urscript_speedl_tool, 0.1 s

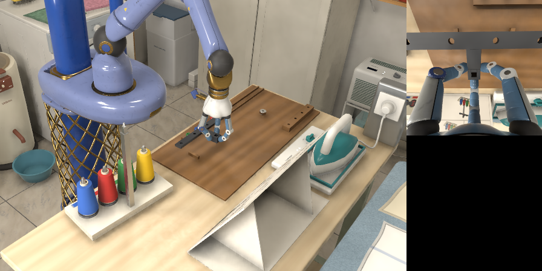R 70 821 1116, 0 100 -1, 93 0 36, 23, tips 0 -20 146, 17 10 147, -17 10 145. Base. Camera 916, 2 59 80, 100 -4 0

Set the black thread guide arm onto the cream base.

speedl(in_tool([-0.080, -0.178, -0.137, 0.03, 0.03, 0.05]), a=5)
rq_move(239)
set_thumb([0.000, 0.000, 0.000])
set_index([0.000, 0.000, 0.000])
set_middle([0.000, 0.000, 0.000])
set_base([0.000, 0.000, 0.00])
